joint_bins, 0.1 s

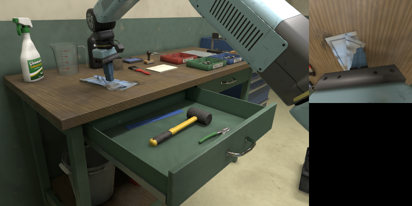R joints 43 48 -11 66 2 65 -21, 683 -640 202, -6 -10 -99, 51 85 -11, 0. Camera 493 259 457, 1 -93 -37, -100 -1 1

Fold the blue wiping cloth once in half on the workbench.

129 128 129 129 131 128 131 3
